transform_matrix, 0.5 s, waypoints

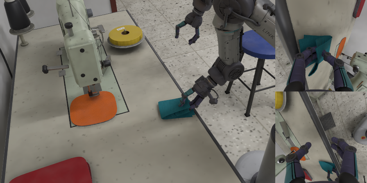R 416 -22 112, 39 16 -91, -84 -35 -42, 39, tips 0 -25 96, 8 25 97, -8 25 97. L 330 205 25, 60 49 -64, 49 41 77, 2, tips 0 4 97, 8 -10 97, -8 -9 96. Camera 109 777 594, 42 -64 -64, -87 -48 -10
right matrix: 0.387 -0.837 0.387 0.416 -0.922 -0.352 0.162 -0.022 0.001 -0.419 -0.908 0.112; gripper: 0.039; thumb: 0.000 -0.025 0.096; index: 0.008 0.025 0.097; middle: -0.008 0.025 0.097
left matrix: -0.639 0.486 0.596 0.330 0.769 0.410 0.490 0.205 -0.006 0.772 -0.636 0.025; gripper: 0.002; thumb: 0.000 0.004 0.097; index: 0.008 -0.010 0.097; middle: -0.008 -0.009 0.096

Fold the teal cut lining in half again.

right matrix: 0.387 -0.837 0.387 0.417 -0.922 -0.352 0.162 -0.022 0.001 -0.419 -0.908 0.112; gripper: 0.040; thumb: 0.000 -0.026 0.096; index: 0.008 0.026 0.097
left matrix: -0.640 0.487 0.595 0.312 0.769 0.411 0.490 0.189 -0.006 0.771 -0.637 0.024; gripper: 0.000; thumb: 0.000 -0.009 0.089; index: 0.008 -0.001 0.093; middle: -0.008 -0.002 0.093
